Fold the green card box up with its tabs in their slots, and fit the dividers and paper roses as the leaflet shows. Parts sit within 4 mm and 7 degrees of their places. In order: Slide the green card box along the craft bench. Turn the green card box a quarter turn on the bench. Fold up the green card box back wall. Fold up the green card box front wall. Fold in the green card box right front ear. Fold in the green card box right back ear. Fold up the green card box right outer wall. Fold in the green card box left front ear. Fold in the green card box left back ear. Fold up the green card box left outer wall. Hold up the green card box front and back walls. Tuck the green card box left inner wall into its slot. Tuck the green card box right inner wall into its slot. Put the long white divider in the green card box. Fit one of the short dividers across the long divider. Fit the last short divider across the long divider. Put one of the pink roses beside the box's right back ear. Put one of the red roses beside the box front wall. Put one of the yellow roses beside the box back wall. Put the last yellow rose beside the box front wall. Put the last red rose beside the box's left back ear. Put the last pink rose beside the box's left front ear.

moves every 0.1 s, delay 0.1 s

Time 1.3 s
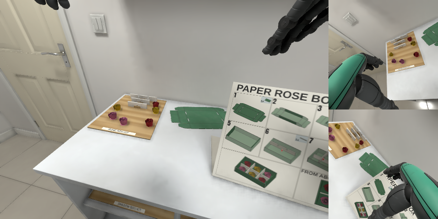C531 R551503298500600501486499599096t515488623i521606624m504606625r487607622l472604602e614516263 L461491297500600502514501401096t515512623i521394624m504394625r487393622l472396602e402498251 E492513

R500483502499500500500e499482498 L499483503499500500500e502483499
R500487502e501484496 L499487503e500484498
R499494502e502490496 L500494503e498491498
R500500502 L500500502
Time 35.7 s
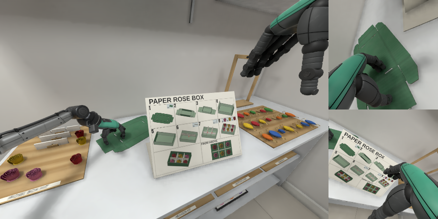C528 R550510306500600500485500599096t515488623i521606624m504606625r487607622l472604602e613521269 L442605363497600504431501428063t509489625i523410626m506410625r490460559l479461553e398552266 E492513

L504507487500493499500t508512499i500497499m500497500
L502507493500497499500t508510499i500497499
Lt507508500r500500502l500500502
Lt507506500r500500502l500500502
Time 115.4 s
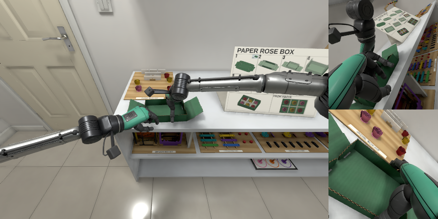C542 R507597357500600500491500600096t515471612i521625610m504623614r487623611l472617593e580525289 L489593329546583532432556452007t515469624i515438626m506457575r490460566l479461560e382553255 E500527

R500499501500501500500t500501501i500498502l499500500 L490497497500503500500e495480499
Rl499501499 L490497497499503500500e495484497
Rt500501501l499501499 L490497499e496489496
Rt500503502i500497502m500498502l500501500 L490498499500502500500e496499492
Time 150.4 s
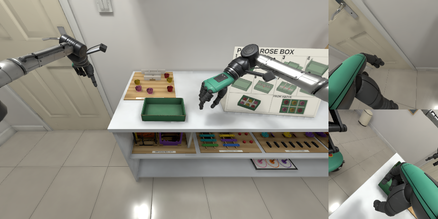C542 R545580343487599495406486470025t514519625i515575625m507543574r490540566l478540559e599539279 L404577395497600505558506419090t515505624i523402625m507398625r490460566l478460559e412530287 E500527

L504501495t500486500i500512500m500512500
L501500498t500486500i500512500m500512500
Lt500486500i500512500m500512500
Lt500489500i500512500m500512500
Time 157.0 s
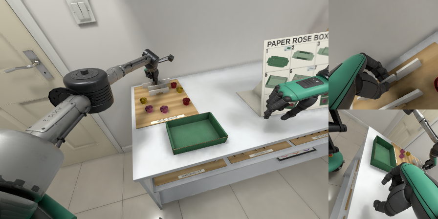C542 R585579318486599501401486507025t514519625i515575625m507543574r490540566l478540559e611539238 L477594421499600505522505403003t515462624i523444625m506444625r490460565l479461559e448539316 E523529

Li499505498
Lr500500497
Lt501493498i499504499r500500497l501499498
Lt500494498i500503499m500503498l501499498
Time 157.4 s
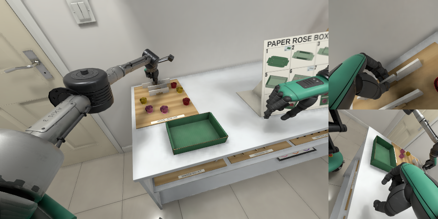C542 R585579318486599501401486507025t514519625i515575625m507543574r490540566l478540559e611539238 L477594421499600505522505403001t515461624i523445625m506445625r490460562l479461556e448539316 E523529

Lr500500497l500499498
L500496500t500495498m499503499l500500498
L500490500i499502499r500499498l500500498
L500485499l500499498
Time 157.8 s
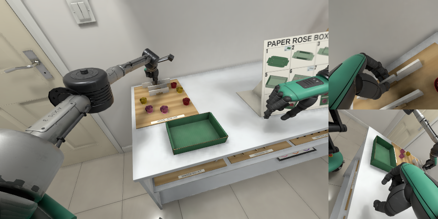C542 R585579318486599501401486507025t514519625i515575625m507543574r490540566l478540559e611539238 L477594421499600505522505403002t515461624i524445625m507445625r490460559l479459553e448538316 E523529

L499484499t501494498i499503499
L500482500t501492498r499499499
L500480500i499504499m500504498
L501483500r500499499
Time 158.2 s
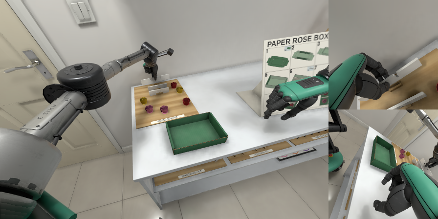C542 R585579318486599501401486507025t514519625i515575625m507543574r490540566l478540559e611539238 L477586421499600505522506403002t515461624i523445625m506445625r490459558l478458552e447535316 E523529

Lr500499499l500500499
L500498500t501494498m500503499
Lt501495499i500503499m500502499
Lt500496499i500502499l501500501
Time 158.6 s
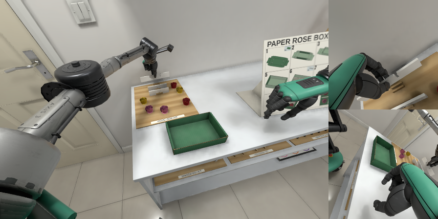C542 R585579318486599501401486507025t514519625i515575625m507543574r490540566l478540559e611539238 L477583421499600505522505403002t515461624i523445625m506445625r490458557l478458551e447534316 E523529

L502499492t500497499m500502499r500500502l501501502
L506498478t500498499i500501500m500501499l501501503e467490498
L507497467r500501503
L509496458499501500500l500501502
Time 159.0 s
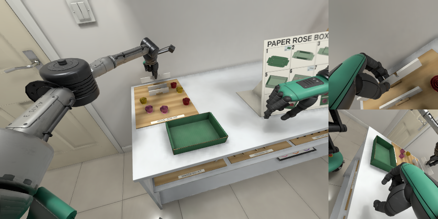C542 R585579318486599501401486507025t514519625i515575625m507543574r490540566l478540559e611539238 L479583415499600506522506403003t515462624i524445625m506445625r490458559l479459553e440532316 E523529

L510495451t500496499i499502499l500500501
L510494448t500495499m500502500
L510492447i500503499m500503499r500500499e472491490
L511493447i500503499r500499499l500500499e478492491
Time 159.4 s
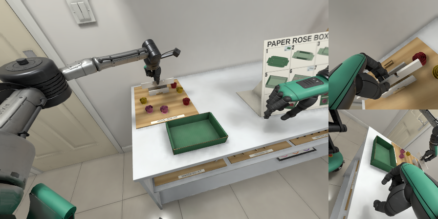C542 R585579318486599501401486507025t514519625i515575625m507543574r490540566l478540559e611539238 L483580394499600506521506402002t515462624i523445625m506445625r490459560l479460554e424528312 E523529

L512495447499501500500e482495492
L515495448t501497499i499502499m500502499e490496495
L518496449t501498499r500500501l501500501e497496498
L521497450i500501500m500501500r500501501e501495500
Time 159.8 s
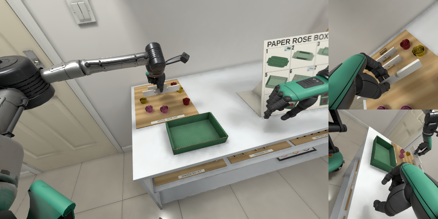C542 R585579318486599501401486507025t514519625i515575625m507543574r490540566l478540559e611539238 L489578371499600506520506402002t515462624i523445625m506445625r490458559l478460554e416526309 E523529

L524499451t500497499r500501502l500500502e507496503
L527502453499501500500t500495499i500502500m500502500l500500501e515497506
L530504455m500502499r499500500e521498508
L531505456t500496499r500500499e526498509
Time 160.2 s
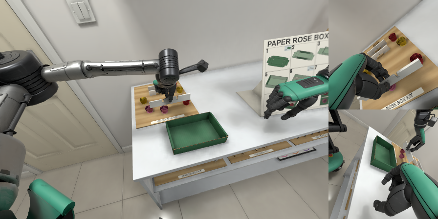C542 R585579318486599501401486507025t514519625i515575625m507543574r490540566l478540559e611539238 L500578350500600506520506402002t515462624i524445626m507445626r490459561l478460555e419524310 E523529

L530505456499501500500t500498499e529499509
L528507456r500500501e531500508
L527507458499501500500t500499500i500501500m500501500l500500501e532501507
L523505464r500500502e529501505
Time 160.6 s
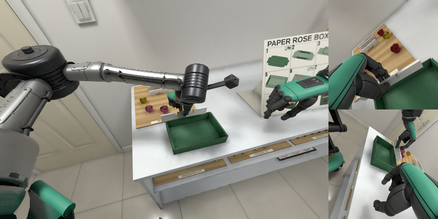C542 R585579318486599501401486507025t514519625i515575625m507543574r490540566l478540559e611539238 L512581331500600506519506402003t515463624i524445626m507445625r490459561l478460555e431524314 E523529

L517504471l501501502e525501503
L510501484r500501502
hold
Li500500499l500500501
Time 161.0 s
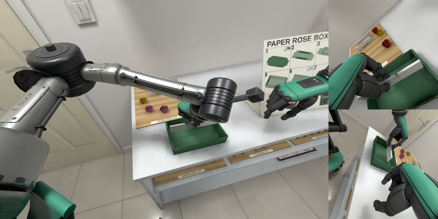C542 R585579318486599501401486507025t514519625i515575625m507543574r490540566l478540559e611539238 L519583321500600506518506402003t515463625i524445626m507445626r490460563l479461557e442524315 E523529

Lt500499499r500500501
hold
hold
L501503502498499502500t500497500
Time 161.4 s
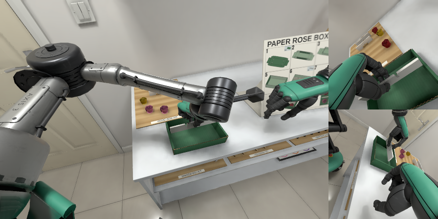C542 R585579318486599501401486507025t514519625i515575625m507543574r490540566l478540559e611539238 L519582321500600505518505402004t515463624i524445625m507445626r490460564l479461558e442524315 E523529

L502506503496499503500t501494499i499502500m499502499r500500499l500500499
L501507502497499502500t501493498r500500497l500500498
L501507501t501495498i499503499
L500509500t500497499m500502499r500499498l501499498
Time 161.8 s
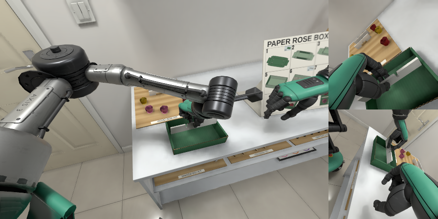C542 R585579318486599501401486507025t514519625i515575625m507543574r490540566l478540559e611539238 L519585322497600501520502402002t516462624i524444626m506445626r490460562l478461557e443525315 E523529

L500511499t500498500
L500512499t500498500i500501500
L500511499r500500501l500500501
L499510500t500498499m500501499r500500502
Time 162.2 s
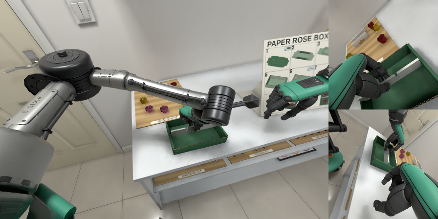C542 R585579318486599501401486507025t514519625i515575625m507543574r490540566l478540559e611539238 L519590322497600501520502402003t515463625i524445625m506445625r490459561l479460555e444527316 E523529

L499509500l500501502
L500507500
L500506500m500501500r500501501
L500505499
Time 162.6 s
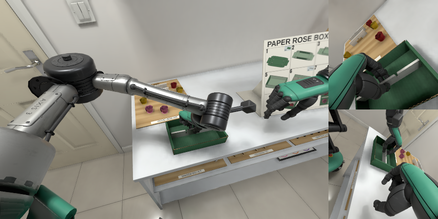C542 R585579318486599501401486507025t514519625i515575625m507543574r490540566l478540559e611539238 L519594322497600501520502402003t515463624i524445626m506445625r490459563l479461557e444530316 E523529

L500503499
hold
L500500500t500499500
Li500501500m500501500
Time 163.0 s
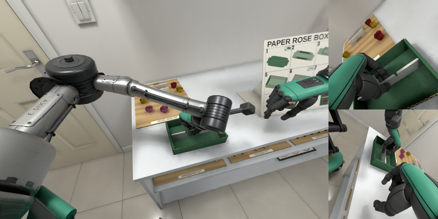C542 R585579318486599501401486507025t514519625i515575625m507543574r490540566l478540559e611539238 L519595322497600501520502402003t515463624i524445626m506445625r490460564l479461558e444530316 E523529

Lt500501500i500499500m500499500
Lt500501500i500498500m500498500
Lt500502500i500497500m500497500
Lt500503500i500496500m500496500
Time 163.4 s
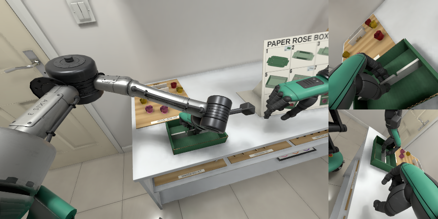C542 R585579318486599501401486507025t514519625i515575625m507543574r490540566l478540559e611539238 L519595322497600501520502402006t515464625i524444626m506444626r490460564l479461558e444530316 E523529

Lt500508500i500491500m500491500r500500501l500500501
Li500492500m500492500r500500502
Ll500500502
hold
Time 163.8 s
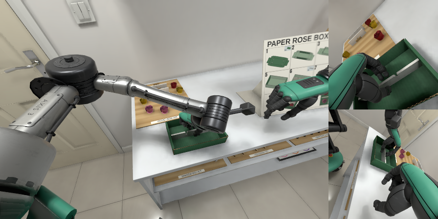C542 R585579318486599501401486507025t514519625i515575625m507543574r490540566l478540559e611539238 L519595322497600501520502402022t515471625i524435626m506435626r490460565l478461559e444530316 E523529

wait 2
L500499500
L500493500
L500487500e500491499
L500484500
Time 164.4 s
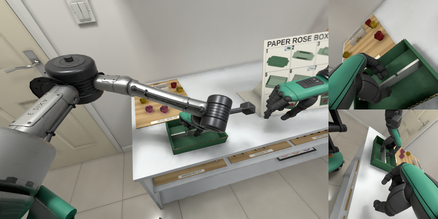C542 R585579318486599501401486507025t514519625i515575625m507543574r490540566l478540559e611539238 L519594322497600501520502402023t515472624i524434626m506434626r490460566l478461560e444530316 E523529

L500482499
L500479499
L500478500
L500485500
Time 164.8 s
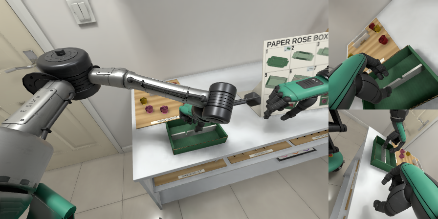C542 R585579318486599501401486507025t514519625i515575625m507543574r490540566l478540559e611539238 L519586322497600502520502402023t515472624i524434626m506434626r490460566l478461560e444526316 E523529

hold
hold
hold
L486498514
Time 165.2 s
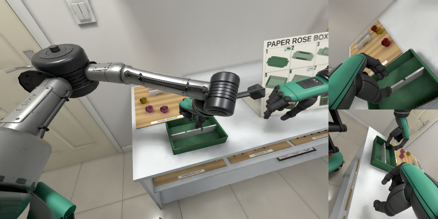C542 R585579318486599501401486507025t514519625i515575625m507543574r490540566l478540559e611539238 L519582322497600501520502402023t515472624i524434626m506434626r490460566l478461560e443525316 E523529

L472495529e465496496
L465494537501500499500e458496493
L464494539e459500491
L465495540501499500500e463502490
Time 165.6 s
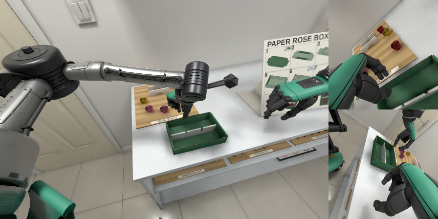C542 R585579318486599501401486507025t514519625i515575625m507543574r490540566l478540559e612539238 L508581334497600502520502402024t515472625i524434626m506434626r490460566l478461560e431524314 E523529

L466495540501499500500e467502489
L469497542e473503490
L472500545501500499500e481503492
L476501549502500499500
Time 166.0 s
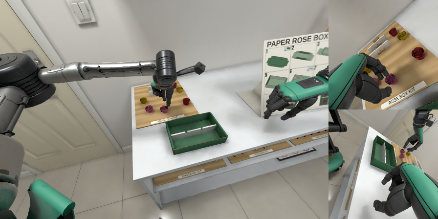C542 R585579318486599501401486507025t514519625i515575625m507543574r490540566l478540559e611539238 L494579353498600502520503402024t515472625i524434626m506434626r490460566l478461560e417525310 E523529

L478501550
L482503550501499500500
L485504550
L486504550
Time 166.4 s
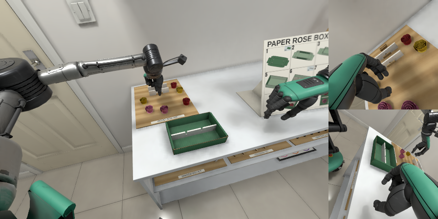C542 R585579318486599501401486507025t514519625i515575625m507543574r490540566l478540559e612539238 L485580375498600503521503402024t515472625i524434626m506434626r490460566l478461560e414527308 E523529

L486504551502500499500e515502507
L488505550e519502508
L489505547
L490503539
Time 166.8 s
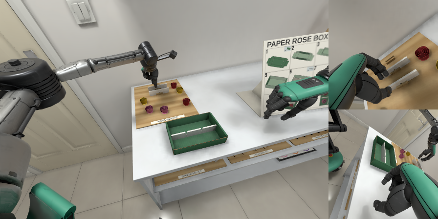C542 R585579318486599501401486507025t514519625i515575625m507543574r490540566l478540559e611539238 L478583397499600504521504402024t515472625i524434626m506434626r490460566l478461560e421528311 E523529

L492501529
L496500515
L499500504
L501499500
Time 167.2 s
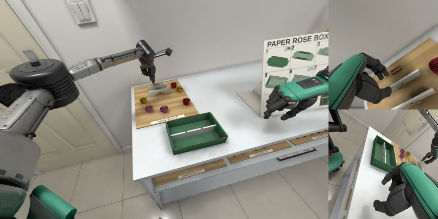C542 R585579318486599501401486507025t514519625i515575625m507543574r490540566l478540559e611539238 L475583408499600504521504402024t515472625i524434626m506434626r490460566l478461560e428530314 E523529

hold
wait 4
L501500500
hold
hold
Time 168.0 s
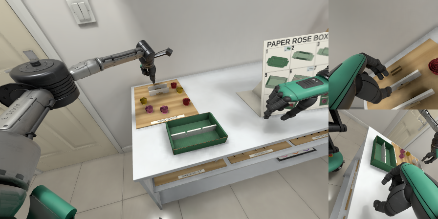C542 R585579318486599501401486507025t514519625i515575625m507543574r490540566l478540559e611539238 L475583408499600505521505402024t515472625i524434626m506434626r490460566l478461560e428530314 E523529

hold
L498506499501499500500
L496513498
L497518498
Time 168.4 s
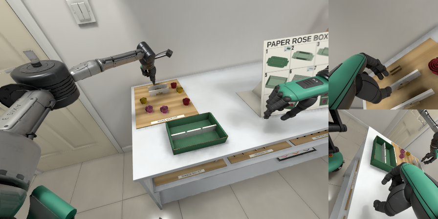C542 R585579318486599501401486507025t514519625i515575625m507543574r490540566l478540559e611539238 L475585408499600506522506403024t515472625i524434626m506434626r490460566l478461560e428531314 E523529

L499518499
L500517500
L500513500
L500508500
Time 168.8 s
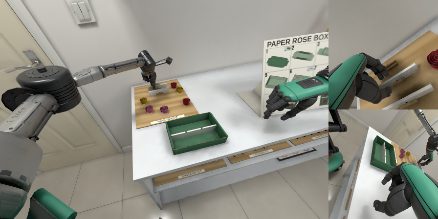C542 R585579318486599501401486507025t514519625i515575625m507543574r490540566l478540559e611539238 L474593407499600506522506403024t515472625i524434626m506434626r490460566l478461560e427534314 E523529

hold
hold
L500499499t500496500i500504500m500504500
Lt500494500i500506500m500506500
Li500506500m500506500
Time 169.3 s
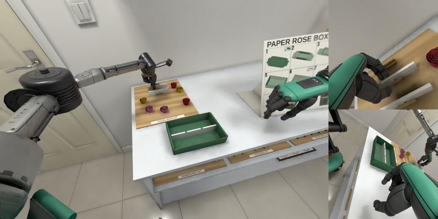C542 R585579318486599501401486507025t514519625i515575625m507543574r490540566l478540559e611539238 L474594407499600506522506403022t515472625i524435626m506435626r490460566l478461560e427535314 E523529

Lt500495500i500506500m500506500
Lt500495500i500505500m500505500
Lt500499499i500502499m500502499
Lt500493498i499505498m500504498r500500499l500500499
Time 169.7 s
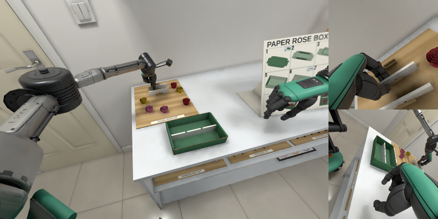C542 R585579318486599501401486507025t514519625i515575625m507543574r490540566l478540559e611539238 L474594407499600506522506403007t515465625i524443626m506443626r490460566l478461560e427535314 E523529

Lt500498500i500501500m500501500r500500501l501500500
Lt500496499i500502500m500502499r499500500
Lt501490496i499505498m500505497r500499498l500500498
Lt502486494i498507497m499507496r500500497l500500497
